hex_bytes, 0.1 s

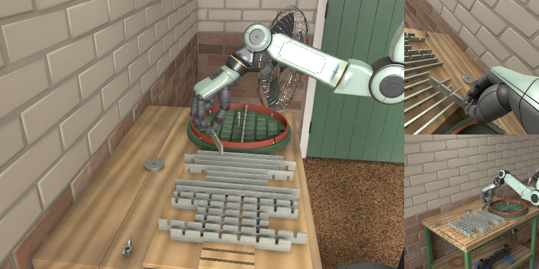R 24 428 917, -2 100 -1, -97 -2 -23, 0, tips 20 48 147, 30 67 149, 8 67 149, -13 51 67. Base. Camera 514, 0 44 90, 100 1 0

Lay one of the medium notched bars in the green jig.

7047F380F7FF7FE8B1FFF800800800800800800800800800800800800800800800
